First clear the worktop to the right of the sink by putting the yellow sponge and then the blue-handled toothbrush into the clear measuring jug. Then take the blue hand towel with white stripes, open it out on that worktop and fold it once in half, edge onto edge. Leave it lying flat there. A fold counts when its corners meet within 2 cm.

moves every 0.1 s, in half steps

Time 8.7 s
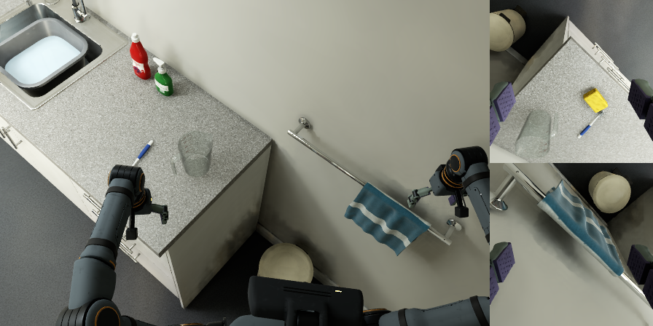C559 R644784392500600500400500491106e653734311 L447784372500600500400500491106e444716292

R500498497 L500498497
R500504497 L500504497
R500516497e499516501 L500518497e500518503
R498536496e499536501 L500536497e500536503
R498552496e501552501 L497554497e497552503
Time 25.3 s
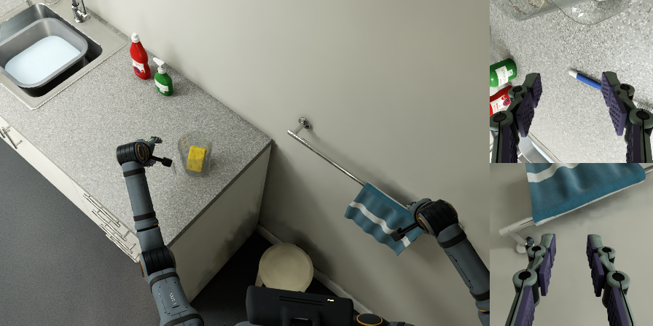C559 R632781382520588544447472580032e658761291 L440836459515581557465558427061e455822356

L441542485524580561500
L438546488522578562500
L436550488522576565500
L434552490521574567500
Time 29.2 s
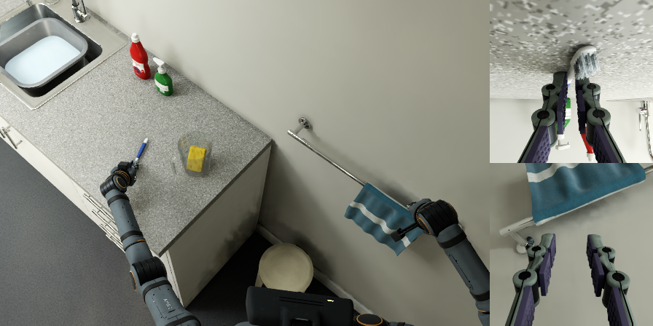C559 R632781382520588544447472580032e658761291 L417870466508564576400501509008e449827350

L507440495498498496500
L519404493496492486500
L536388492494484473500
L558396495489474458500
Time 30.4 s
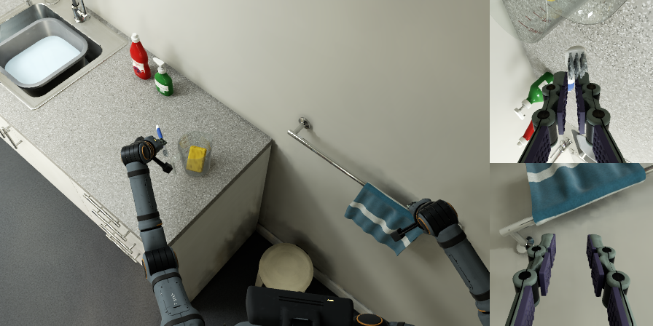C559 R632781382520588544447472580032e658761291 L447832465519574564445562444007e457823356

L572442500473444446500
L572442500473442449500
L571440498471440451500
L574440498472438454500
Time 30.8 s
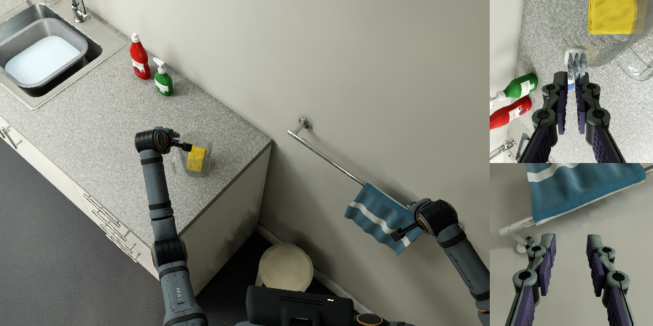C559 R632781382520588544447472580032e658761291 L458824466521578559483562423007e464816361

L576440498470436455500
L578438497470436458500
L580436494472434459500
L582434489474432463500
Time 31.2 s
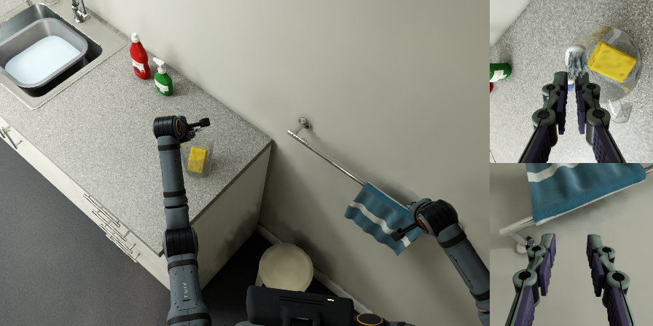C559 R632781382520588544447472580032e658761291 L473812465520584551534543417007e472806366

L581436486474434466500
L569442486477440472500
L554454487482452478500
L532472488489470488500
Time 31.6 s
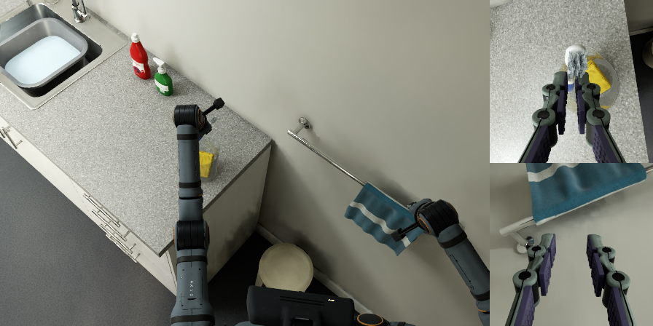C559 R632781382520588544447472580032e658761291 L484804464517587546564526428007e480796367

L512486492
L501494496500496497500
hold
hold
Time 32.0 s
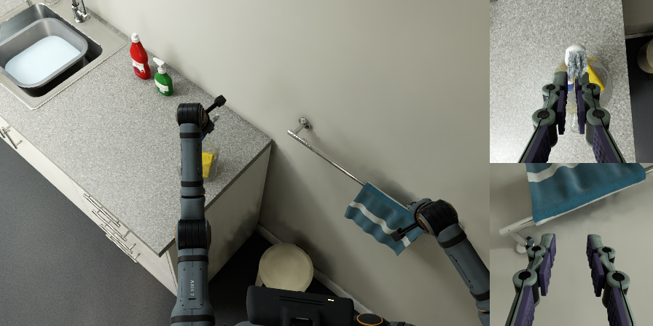C559 R632781382520588544447472580032e658761291 L486802463516588546569523432007e481794367

hold
L498522493
L497544492
L494570489
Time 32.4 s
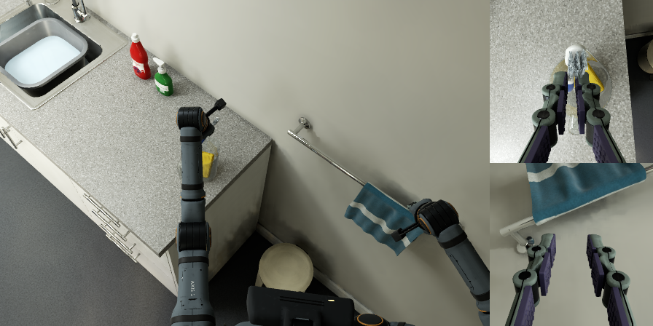C559 R632781382520588544447472580032e658761291 L486805463516587546569523432007e481798367

L491580489
L492584488
L493578486
L495570488
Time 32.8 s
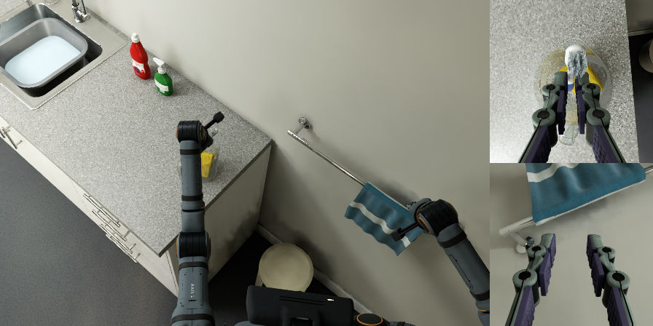C559 R632781382520588544447472580032e658761291 L485821461516587546569523432007e481812366

L495562488
L496554489
L496546489
L497530492
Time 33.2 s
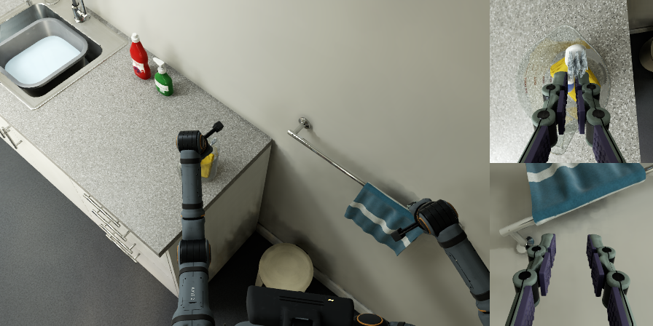C559 R632781382520588544447472580032e658761291 L485830460516587546569523432007e481820363

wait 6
L499498499
hold
hold
L497498497
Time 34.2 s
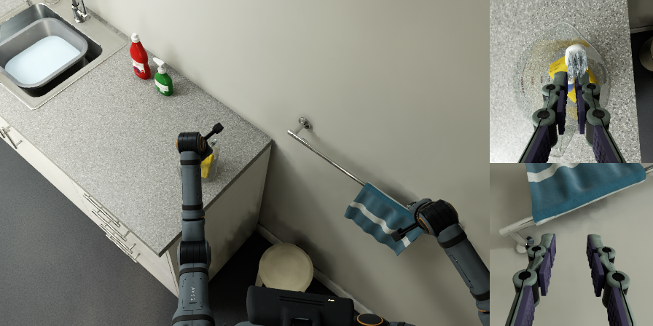C559 R632781382520588544447472580032e658761291 L485831460516587546569523432007e481821363

hold
hold
hold
L499498499500500500519
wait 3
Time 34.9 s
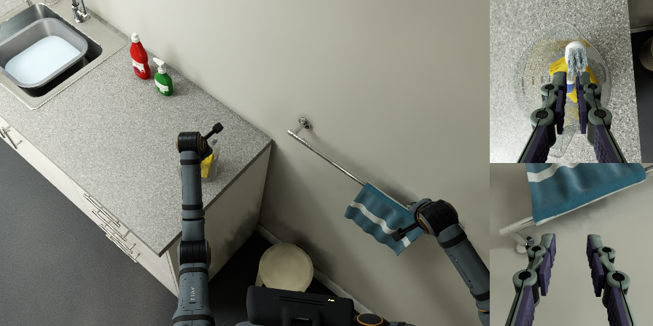C559 R632781382520588544447472580032e658761291 L484832460516588546569523432014e481821363

L498498496
hold
hold
hold
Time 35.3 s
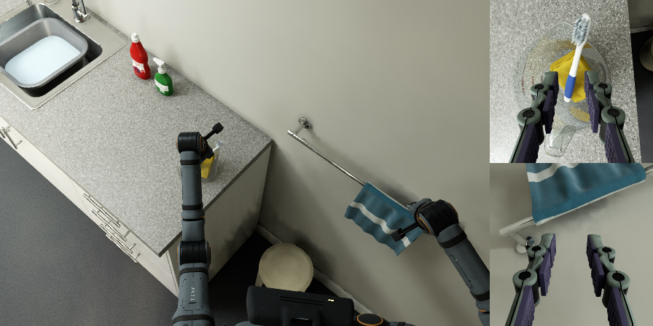C559 R632781382520588544447472580032e658761291 L484831460516588546569523432027e481821363

L496474486500500497518
L498452475501504493500
L512448465506516481500
L531466458512530465500
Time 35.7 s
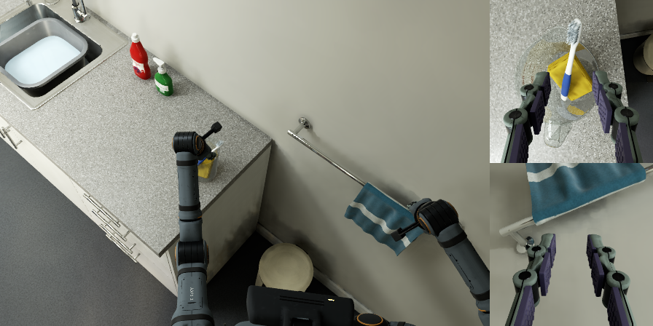C559 R632781382520588544447472580032e658761291 L486825456524585546567520429045e479821363

L546492458515540452500
L554508457516544445500
L552510453519542442500
L549502445519540439500
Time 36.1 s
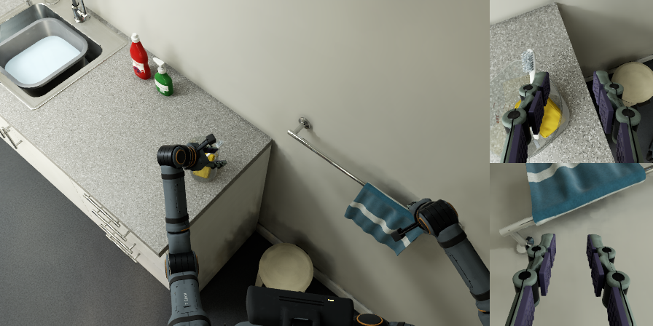C559 R632781382520588544447472580032e658761291 L495826449559567544552509415045e472830357

L543488434520538438500
L536476423520538438500
L527464415520534435500
L517456408517532435500
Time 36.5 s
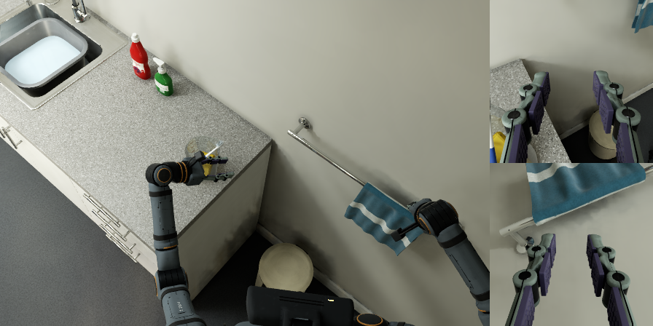C559 R632781382520588544447472580032e658761291 L501822436587536535536504407045e464841348

L504448405516530434500
L497444404514528435500
L490446414512524444500
L487454430508518454500
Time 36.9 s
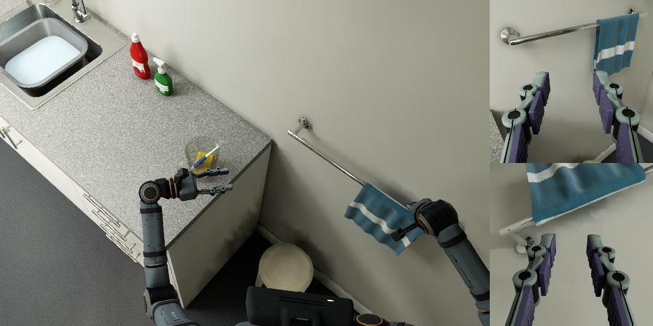C559 R632781382520588544447472580032e658761291 L501813421597501522522501403044e456848337

L489470455504512471500
hold
hold
L500498497500502497500
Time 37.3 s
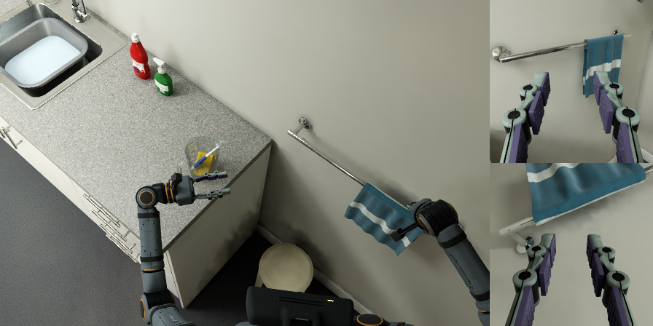C559 R632781382520588544447472580032e658761291 L500810417598492519519500402044e454850334

hold
hold
R500498497501502501500
R495502506503506505500
R489510522508516515500
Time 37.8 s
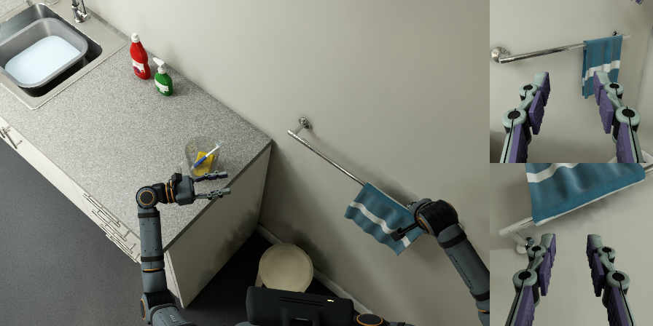C559 R632781382519588544448471581032e658761291 L500810417598491518518500402045e455850334

R481520539513528525500
R472530556516542536500
R465538570518552546500
R458546578520560555500
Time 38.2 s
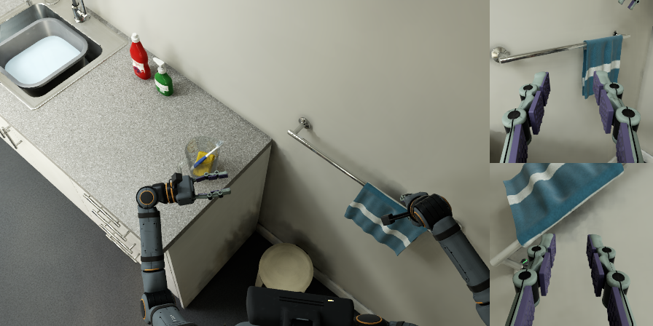C559 R628786391513587548474457586032e657758295 L500810417598491518518500402044e455850334

R454550579519564563500
R454552577517564566500
R456550571515562564500
R461548562512556559500
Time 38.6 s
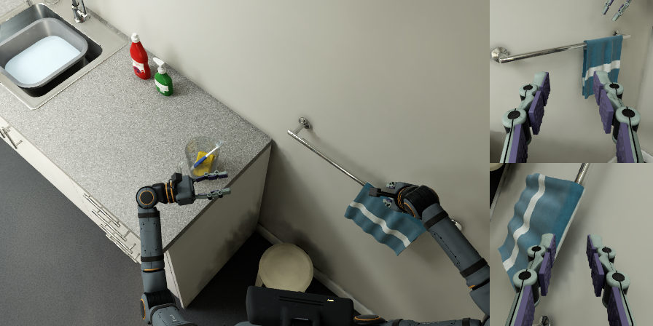C559 R621796405501585553525448582032e656755302 L500810417598491518518500402044e455850334

R466540550510548552500
R474530536507536541500
R481518521503522527500 L498498496
hold
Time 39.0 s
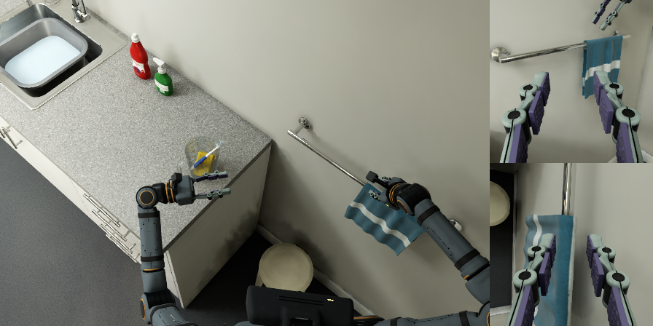C559 R616802413493582557556455570032e655754306 L500810417598491518518500402044e455850334

R496500502503504505500
hold
hold
R501500496500500500500
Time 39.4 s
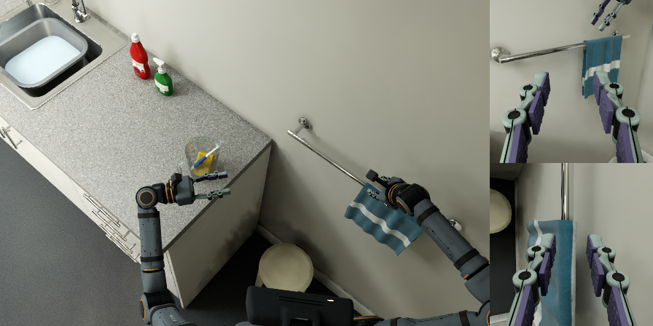C559 R615802414492581559558456569032e656755307 L500810417598491518518500402044e454850334

hold
R503506497499500499500
R508522499496502496500
R513540506493502496500
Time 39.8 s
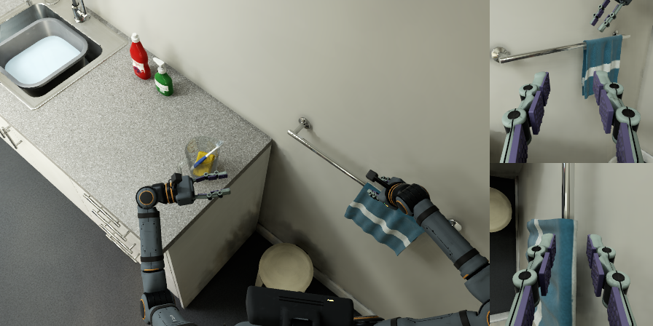C559 R616804414493581558558456569032e656755307 L500810417598491518518500402044e454850334

R513556512491504495500
R511560518491504495500
R506556521
R500546518
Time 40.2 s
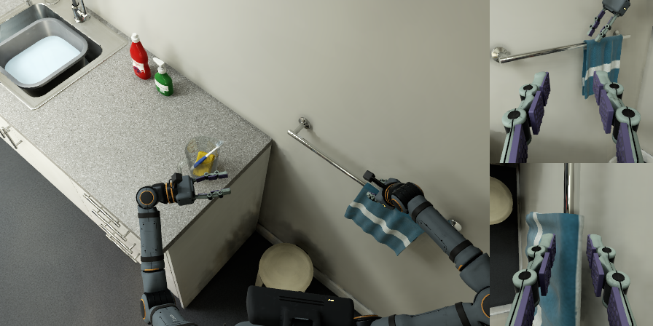C559 R618814417496585553558459570032e653752313 L500810417598491518518500402044e455850334

R497532516
R498518511
hold
hold
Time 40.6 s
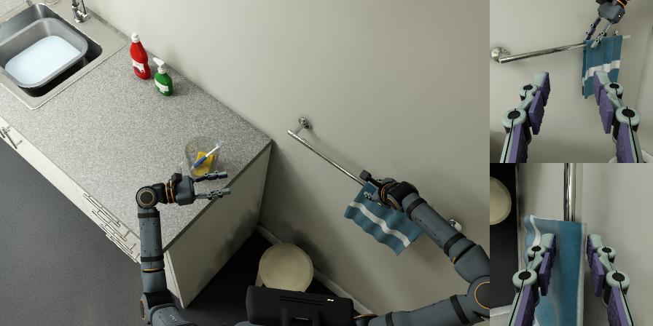C559 R618819420497585553558458570032e651750317 L500810417598491518518500402044e454850333

hold
hold
hold
R500498497500500500490
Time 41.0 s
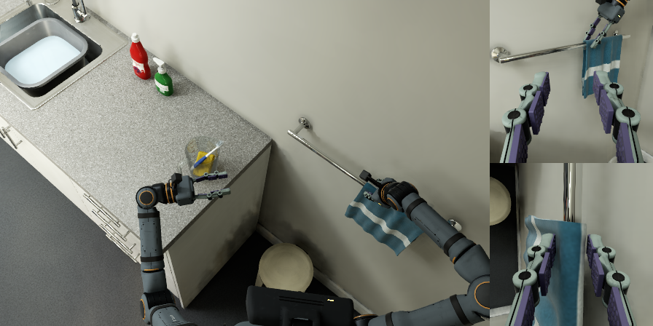C559 R618819420496585553558458570032e651750317 L500810417598491518518500402044e454850333

R500498497500500500490
R500498497500500500490
R498498496501500501490
R500498494503500500490
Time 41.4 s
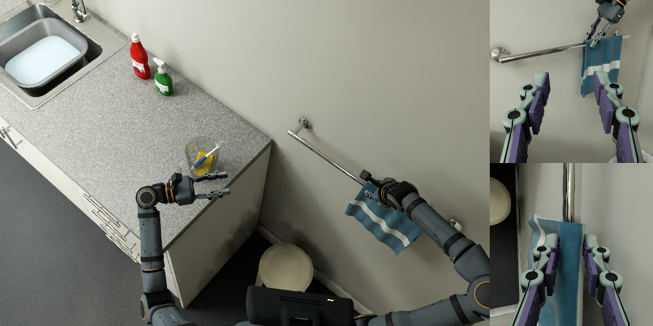C559 R618819420496584553558458570022e651750317 L500810417598491518518500402044e454850334

R500498494500500500490
hold
hold
hold
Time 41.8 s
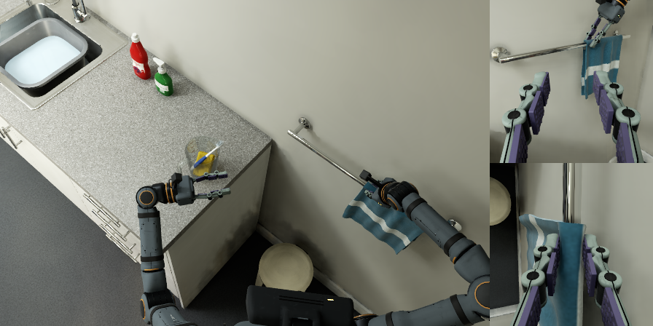C559 R618819420496584553558458570021e651750316 L500810417598491518518500402044e454850333

hold
hold
hold
hold
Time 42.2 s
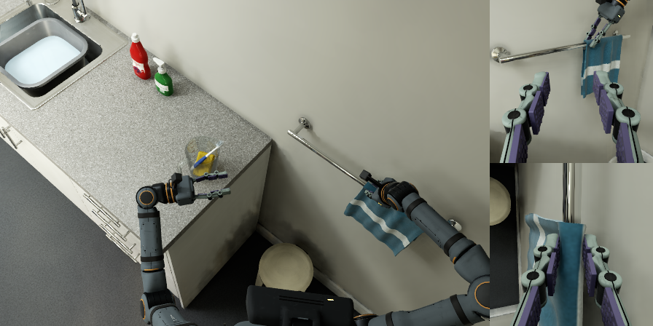C559 R618819420496584553558458570021e651750316 L500810417598491518518500402044e454850333

hold
hold
hold
hold
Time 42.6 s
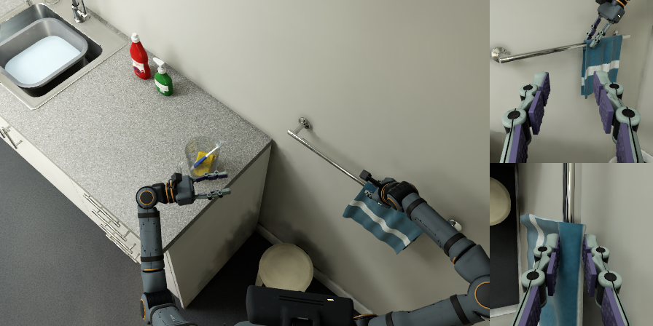C559 R618819420496584553558458570021e651750316 L500810417598491518518500402044e454850333

hold
hold
hold
hold
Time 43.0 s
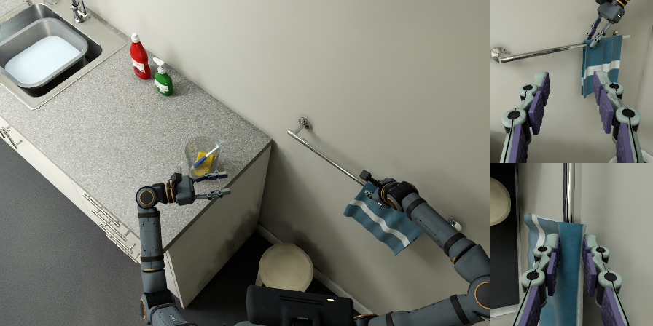C559 R618819420496584553558458570021e651750316 L500810417598491518518500402044e454850333

hold
hold
hold
R499494492
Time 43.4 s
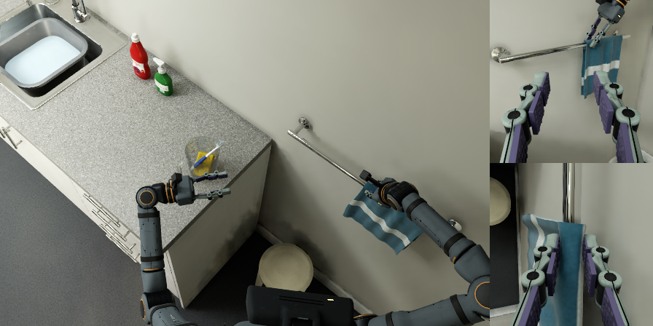C559 R618819420496584553558458570021e651750316 L500810417598491518518500402044e454850333

R501488487
R500480482
R501472477503500500500
R501464472
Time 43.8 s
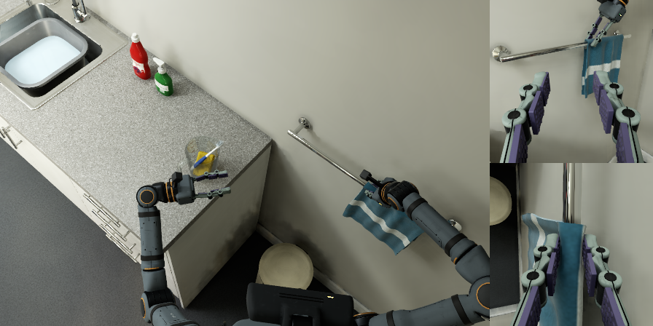C559 R618818420496585553558459570021e653752315 L500811418598491518518499402044e454850333

R502456467503498500500
R503456473501498499490
R503462487501496499494
R501452496503492497494
